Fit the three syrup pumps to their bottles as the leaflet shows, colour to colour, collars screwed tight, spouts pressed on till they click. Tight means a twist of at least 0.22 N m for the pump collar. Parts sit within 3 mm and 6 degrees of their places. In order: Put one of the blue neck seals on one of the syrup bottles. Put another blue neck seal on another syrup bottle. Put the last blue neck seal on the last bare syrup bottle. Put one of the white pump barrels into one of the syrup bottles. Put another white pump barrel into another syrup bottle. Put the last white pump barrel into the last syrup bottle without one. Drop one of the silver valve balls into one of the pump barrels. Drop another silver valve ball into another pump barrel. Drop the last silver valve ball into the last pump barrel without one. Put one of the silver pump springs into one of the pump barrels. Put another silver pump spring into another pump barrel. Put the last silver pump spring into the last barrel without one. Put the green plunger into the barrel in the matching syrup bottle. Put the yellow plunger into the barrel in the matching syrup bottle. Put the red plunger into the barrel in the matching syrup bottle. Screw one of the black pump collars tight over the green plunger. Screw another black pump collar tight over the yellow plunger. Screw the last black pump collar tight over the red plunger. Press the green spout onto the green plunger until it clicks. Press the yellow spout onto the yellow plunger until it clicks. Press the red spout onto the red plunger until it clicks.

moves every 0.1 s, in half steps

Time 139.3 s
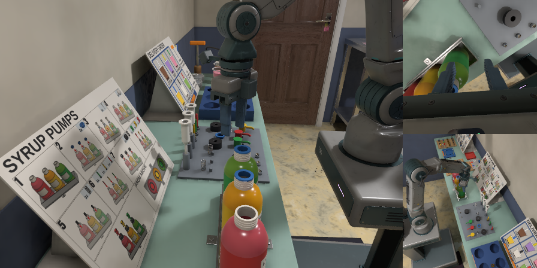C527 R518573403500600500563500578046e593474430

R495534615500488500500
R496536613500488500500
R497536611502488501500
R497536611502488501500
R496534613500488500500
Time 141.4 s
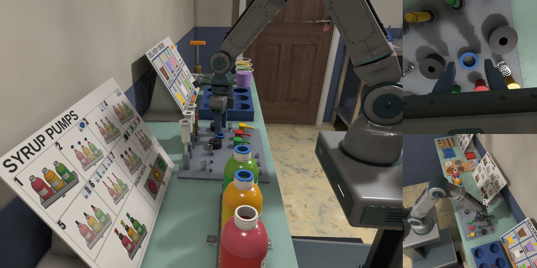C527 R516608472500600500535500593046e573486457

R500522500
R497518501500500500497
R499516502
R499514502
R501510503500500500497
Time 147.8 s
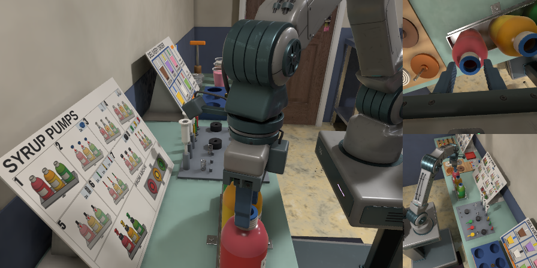C527 R517575335500600500536500593044e572489405

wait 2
R500484504
R498468508498498499500
R495464524
R488476545500496500500
R477486573500494500500
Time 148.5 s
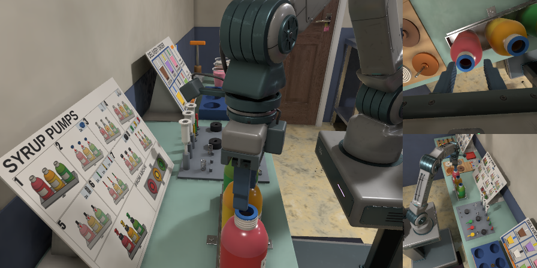C527 R516569339500600500534500594044e574487408

R471494595500492500500
R466496612500492500500
R464496616500490500500
R463496617500490500500
R463498617501490498500
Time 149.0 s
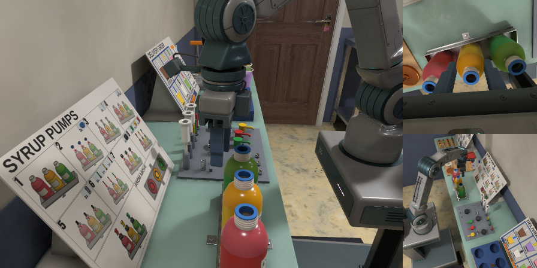C527 R509567362499600500528500596044e577482420

R463498617501492498500
R464498616500492500500
R466496616500490500500
R465496618500490500500
R463498617500492500500
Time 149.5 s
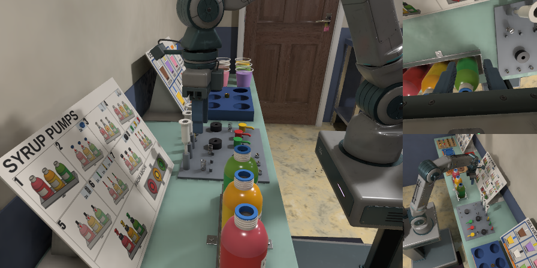C527 R500566391500600500519500598044e577481431

R464498616500492500500
R466498612500490500500
R467502604500492500500
R475516583500494500500
R484530559500494500500
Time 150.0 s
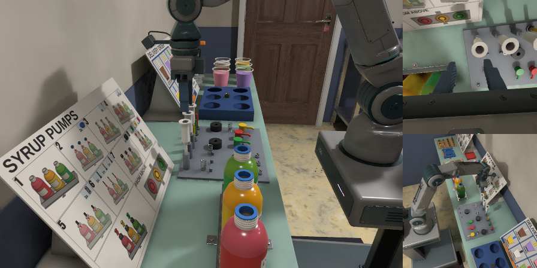C527 R491566420500600499512501599044e574482440

R492540532
R496540514502498501500
R500526504
R502512501
hold
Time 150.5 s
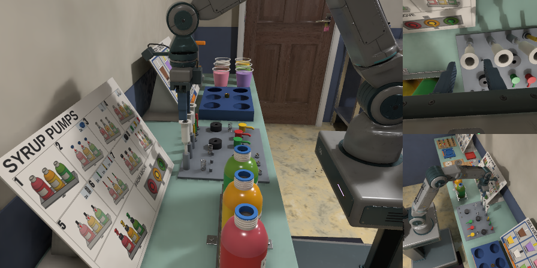C527 R490573424500600500510500600044e572484441

hold
R499510502
R499518502
R501522503e484510492
R501520503
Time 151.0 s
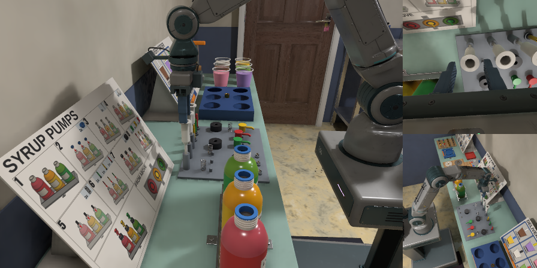C527 R490576424500600500510500600044e571485441

R501516503
R499514502
hold
hold
hold
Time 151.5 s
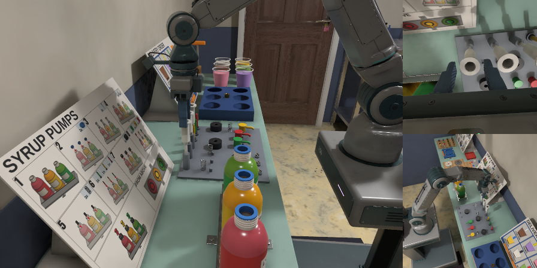C527 R490578424500600500510500600044e570485442

R501502503500498500460
R501502503498498499460
R501502503498500499468
hold
hold
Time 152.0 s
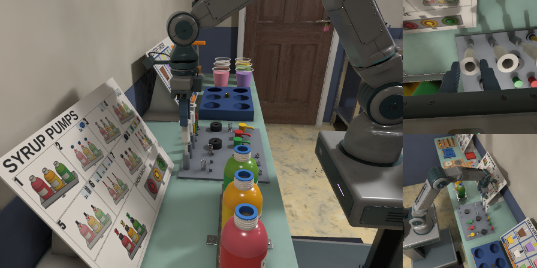C527 R490578424500600500509500600032e570485442

hold
R501484503
R501464503
R501434503
R499412502
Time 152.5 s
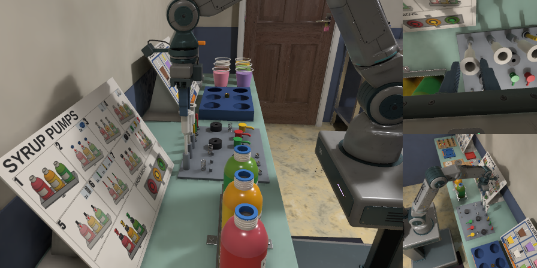C527 R490569424500600500509500600032e572484442

R503394499
R509388491
R521390479
R532398464
R544410448
